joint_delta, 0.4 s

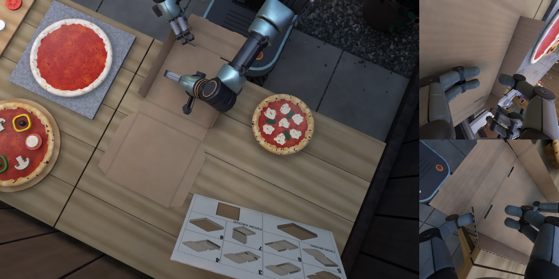R joints -3 -7 109 27 -96 -37, 431 -74 39, 15 57 -81, 70 51 49, 50, tips 0 -34 131, 12 33 132, -12 33 131. L joints 45 -12 33 35 -85 100, 574 -44 29, -16 -67 -73, 17 -74 65, 29, tips 0 24 130, 12 -22 130, -12 -23 130. Torso joints 739. Base. Camera 853 206 1086, -14 -7 -99, -44 90 0

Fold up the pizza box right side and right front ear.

R519505470530543609501t500500500i500500500m500500500 L502506470519512485507t500500500i500486505m500500501
